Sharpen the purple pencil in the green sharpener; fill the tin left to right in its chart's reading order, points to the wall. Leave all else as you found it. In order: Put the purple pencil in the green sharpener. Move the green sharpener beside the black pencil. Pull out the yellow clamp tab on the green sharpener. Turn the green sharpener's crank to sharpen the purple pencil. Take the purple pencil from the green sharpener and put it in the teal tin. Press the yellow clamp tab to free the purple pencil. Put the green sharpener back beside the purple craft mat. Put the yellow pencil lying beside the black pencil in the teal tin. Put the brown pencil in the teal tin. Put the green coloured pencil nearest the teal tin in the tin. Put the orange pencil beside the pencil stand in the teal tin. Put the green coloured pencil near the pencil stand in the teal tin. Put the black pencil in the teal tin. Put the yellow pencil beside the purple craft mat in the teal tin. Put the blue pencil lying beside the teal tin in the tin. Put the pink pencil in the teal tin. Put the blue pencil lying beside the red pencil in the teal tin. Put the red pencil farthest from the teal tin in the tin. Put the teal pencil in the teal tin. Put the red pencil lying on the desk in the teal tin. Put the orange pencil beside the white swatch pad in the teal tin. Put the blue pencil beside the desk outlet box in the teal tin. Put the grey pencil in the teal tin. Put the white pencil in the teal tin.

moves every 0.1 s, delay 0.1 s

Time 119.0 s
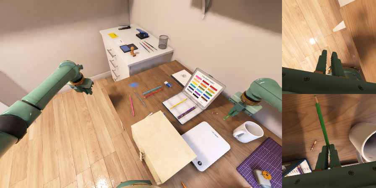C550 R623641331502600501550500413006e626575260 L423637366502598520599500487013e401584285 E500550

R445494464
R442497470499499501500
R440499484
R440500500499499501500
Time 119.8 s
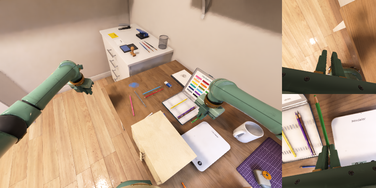C550 R576639329501600499551499414006e620581266 L423637366502598520599501487013e401584285 E500550

R469506555
R473512550
R482521535
R490525519
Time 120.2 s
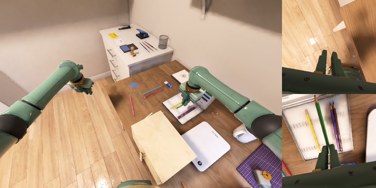C550 R563643351501600499552498414006e599584285 L423637366502598520599500487013e401584285 E500550

R497518507
hold
R501501500
R500500500
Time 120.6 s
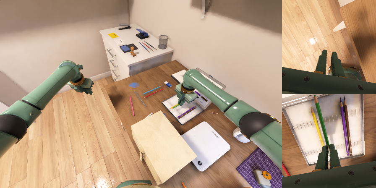C550 R561649355501600500552500414006e591586288 L423637366502598520599500487013e401584285 E500550

hold
R500501499
R501507499
R501513498
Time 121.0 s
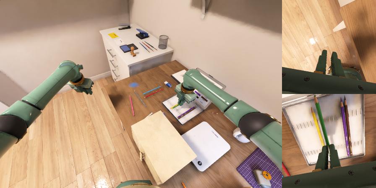C550 R561650355501600500552500414006e591586288 L423637366502598520599500487013e401584285 E500550

R500515499
R500514499
R500508499
R500503499501499500514
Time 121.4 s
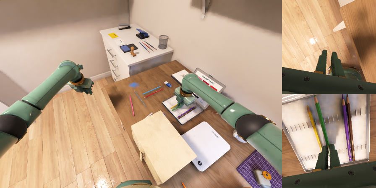C550 R561656354501600500552499414006e589588288 L423637366502598520599500487013e401584285 E500550

R500500500500499500506
R500500500500500500500
hold
hold
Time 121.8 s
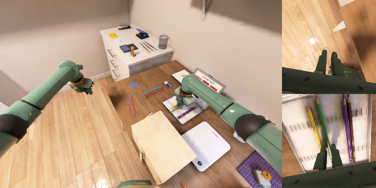C550 R561656354501600500552500415012e589588288 L423637366502598520599500487013e401584285 E500550

hold
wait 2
R501481500501499499500
R502462500502498497500
R503453501504495493500
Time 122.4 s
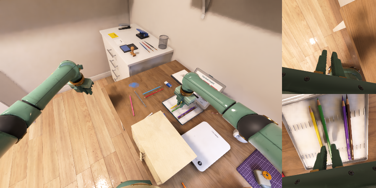C550 R562651354502600502553500415012e590588287 L423637366502598520599500487013e401584285 E500550

R503451501506492490500
R503453501507492490500
R502460501506493492500
R501476500
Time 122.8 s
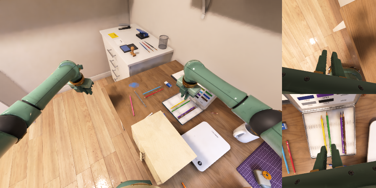C550 R563631355515598512562501421012e597582288 L423637366502598520599500487013e401584285 E500550

hold
R500498500500500499500
R500499500
hold
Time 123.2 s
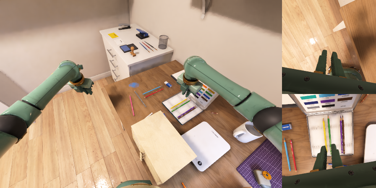C550 R563627355517598514563500423012e598580289 L423637366502598520599500487013e401584285 E500550

B500500496
B499501489
B498503481
B498504472
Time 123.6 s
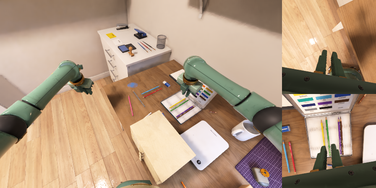C550 R563627355517598514563500422012e598580290 L423637366502598520599500487013e401584284 E500550

B497505465
B496506458
B496506451
B495507444
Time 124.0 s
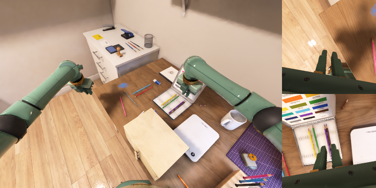C550 R563627355517598514563500422012e597580291 L423637366502598520599500487013e401584283 E500550

B494508438
B494509433
B494510429
B494510425
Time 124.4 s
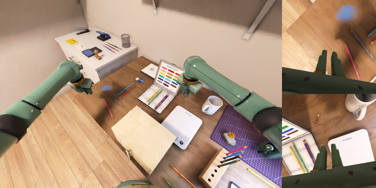C550 R563627355517598514563500422012e596580293 L423637366502598520599500487013e400584283 E500550

B494511423
B493511420
B493511419
B493511418
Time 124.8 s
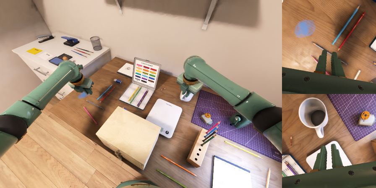C550 R563627355517598514563500422012e596580293 L423637366502598520599500487013e400584282 E500550

B493511418
B494511419
B494511421
B493510424
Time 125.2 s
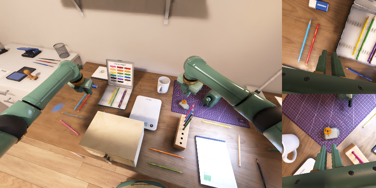C550 R563627355517598514563500422012e596580293 L423637366502598520599500487013e400584282 E500550

B494510427
B494509432
B494508436
B495508442
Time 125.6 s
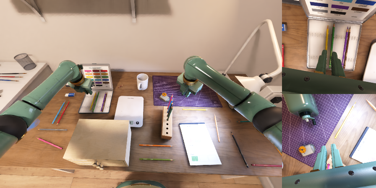C550 R563627355517598514563500422012e597580292 L423637366502598520599500487013e400584283 E500550

B496507448
B496506455
B497505462
B497504469
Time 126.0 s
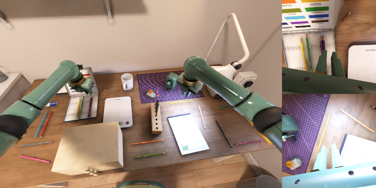C550 R563627355517598514563500422012e597580291 L423637366502598520599500487013e401584284 E500550

B498503477
B499502485
hold
hold
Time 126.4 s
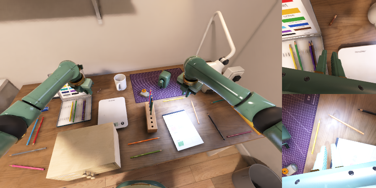C550 R563627355517598514563500422012e598580290 L423637366502598520599500487013e401584285 E500550

hold
L514500488499504500500
L529500476497509501500
L538501467495513501500
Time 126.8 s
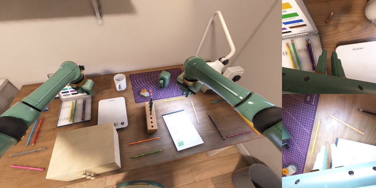C550 R563627355517598514563500422012e598580289 L427637362503598519599501483013e401585284 E500550

L543503462494517501514
L545503460493520502500
L546502459492522503500
L546500460491524504500
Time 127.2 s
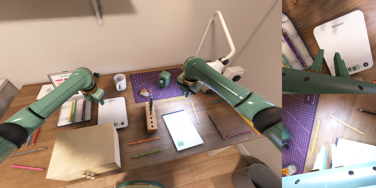C550 R563627355517598514563500422012e598580289 L445638346503600509591501458027e402588281 E500550

L546499460491525505500
L545499461492525506500
L544500462493525507500
L543500463493525507500
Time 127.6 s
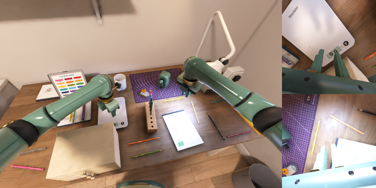C550 R563627355517598514563500422012e598580289 L464638329496600498569501428027e408590285 E500550

L543500463494524507500
L544501463495522507500e536502512
L544502462496521507500e540502510
L541506464497518506500e540503507
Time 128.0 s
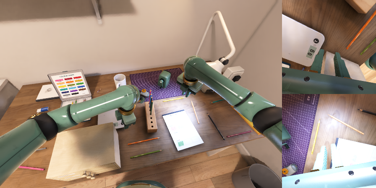C550 R563627355517598514563500422012e598580289 L483639312483598494539501408027e422590291 E500550

L536511468498514505500e536501505
L526518477499509503500e527504500
L515522487500504501500e516509493
L506515494
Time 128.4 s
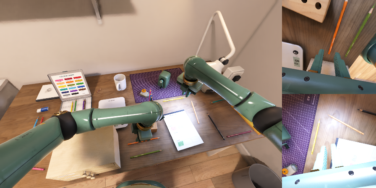C550 R563627355517598514563500422012e598580289 L497645301475597496522501402027e437591293 E500550

L502504498
L500500499
hold
hold
hold
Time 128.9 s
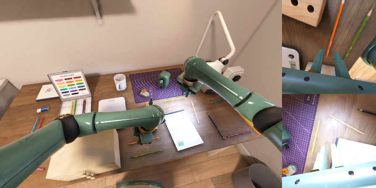C550 R563627355517598514563500422012e598580289 L498648300476597496521501402027e439593291 E500550

L500511499
L500521499500501500500
L500523499
L501519499
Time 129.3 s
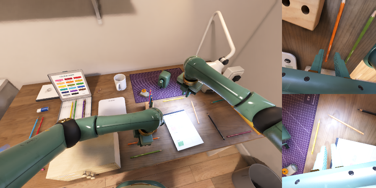C550 R563627355517598514563500422012e598580289 L498654299475597495521501402027e440596288 E500550

L501512499
L500505500
L500502500
hold
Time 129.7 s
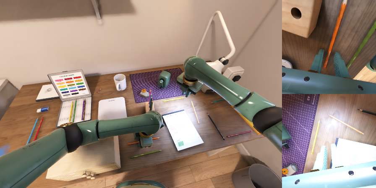C550 R563627355517598514563500422012e598580289 L498659299475597496520501402027e441598286 E500550

hold
L500499499500500500474
hold
hold
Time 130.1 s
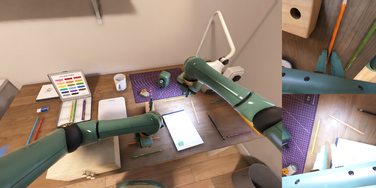C550 R563627355517598514563500422012e598580289 L498659299476597496520501402007e441598285 E500550

hold
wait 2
L500480500500499500500
L500458500500497500500
L500445500500493500500
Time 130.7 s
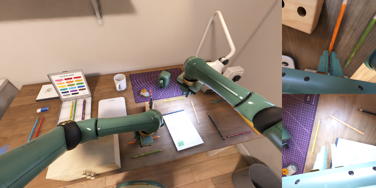C550 R563627355517598514563500422012e598580289 L498653299476597496522501402007e440597287 E500550

L500439501499490500500
L498436501499489501500e496450533
L494436502499487501500e493446529
L485439503499485500500e483444524
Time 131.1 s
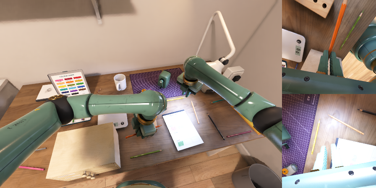C550 R563627355517598514563500422012e598580289 L498626300477597493536501407007e438580300 E500550

L475443506499484500500e473447517
L462454511498484501500e462457507
L452466515498483501500e452467497
L445479517499482501500e446479488
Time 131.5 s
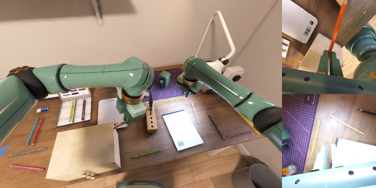C550 R563627355517598514563500422012e598580289 L485604304480597487557501418007e426558307 E500550

L442490518500481501500e445489481
L440496519500481500500e447495476
L440499520500481500500e452497473
L440500521500481501500e458498472
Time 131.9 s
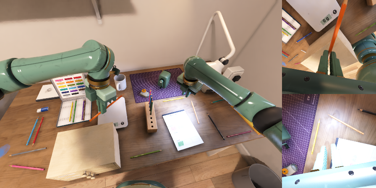C550 R563627355517598514563500422012e598580289 L460601312485597481578500437007e402553300 E500550

L440501521500480501500e464497472
L440500520500480501500e469498473
L440499520500481501500
L440500521500482501500
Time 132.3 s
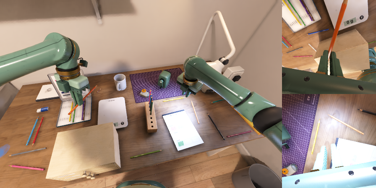C550 R563627355517598514563500422012e598580289 L434601322491597477593500463007e386552288 E500550

L439502521500482501500
L440507520501482501500
L442514519501483501500
L448527517501484500500
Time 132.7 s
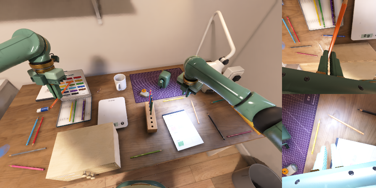C550 R563627355517598514563500422012e598580289 L408603331497597475599500489007e379551280 E500550

L457540514501485500500
L470551510501486501500
L483558507501487501500
L492561505501489501500
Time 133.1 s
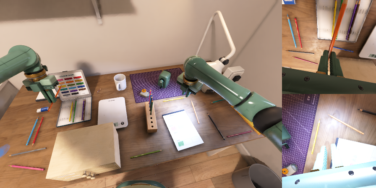C550 R563627355517598514563500422012e598580289 L392622337503597474599500512007e380558279 E500550

L498559503501491501500
L501549501502494501500
L502538500502497501500
L501521500
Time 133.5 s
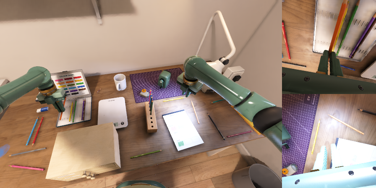C550 R563627355517598514563500422012e598580289 L390645338506597476597500524007e386569281 E500550

L501507500
L501501500500500500500
L501500499
L501500500
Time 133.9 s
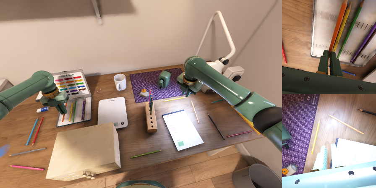C550 R563627355517598514563500422012e598580289 L390649338505597476597501524007e388572282 E500550

L500507501
L499514501
L498515501
L499513501
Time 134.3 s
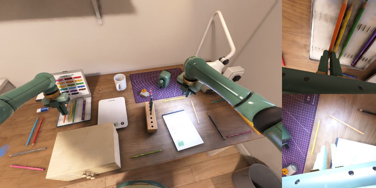C550 R563627355517598514563500422012e598580289 L390653338506597476597500524007e391573283 E500550

L499508501
L500503500500500500515
L500500500500500500506
hold
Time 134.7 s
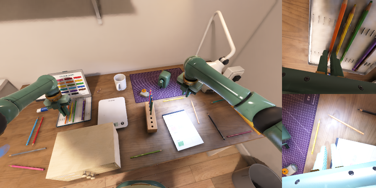C550 R563627355517598514563500422012e598580289 L390656339506597475597500524021e394575285 E500550

hold
hold
hold
L503480500500502500500
L510461501500504500500
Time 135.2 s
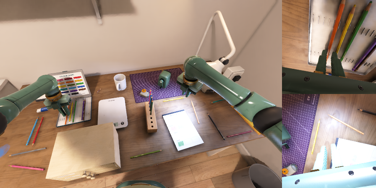C550 R563627355517598514563500422012e598580289 L390656339506597476597501524013e394575285 E500550

L528460502500508500500
L547469504500513500514
L558480505500516500500
L562490506499518500500
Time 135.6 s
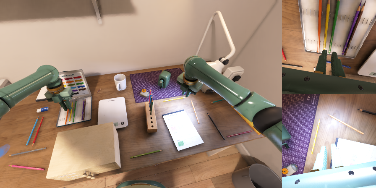C550 R563627355517598514563500422012e598580290 L402641340502597476599501512021e389570284 E500550

L563496506499520500500
L564498506500521499500
L565499505500522499500
L565499502500524500500
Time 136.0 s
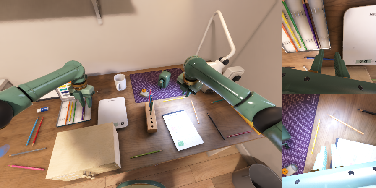C550 R563627355517598514563500422012e598580289 L429638343495597476598501483027e399571292 E500550

L563498496500524500500
L560499487500524500500
L555498476500524500500
L551497467500524499500
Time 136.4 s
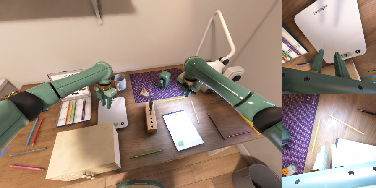C550 R563627355517598514563500422012e598580289 L456638341486597479586501448027e415574299 E500550

L546499460500524499500
L542501454500523500500e516510499
L537501449499522500500e516511498
L534501446499521500500e517509499
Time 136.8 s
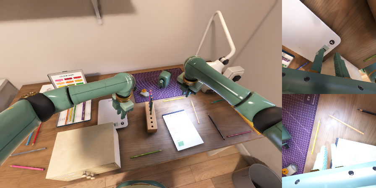C550 R563627355517598514563500422012e598580289 L477637324480597486561501421027e423577300 E500550

L533502446499519500500e521508500
L534503448499518500500e527508499
L535505449499516500500e532510497
L533509452500513500500
